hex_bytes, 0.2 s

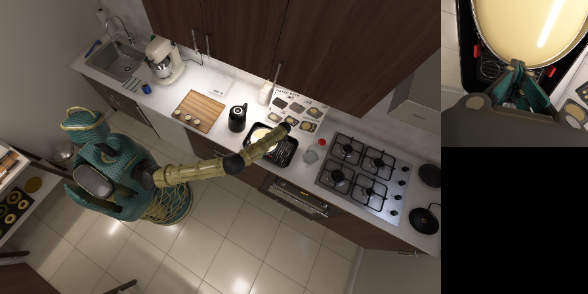R 373 1415 630, 4 100 -1, 51 -1 86, 0. Base. Camera 1544, -3 92 40, 100 3 0

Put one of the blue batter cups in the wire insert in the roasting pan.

95775C72E7F78338BCDDB800800800
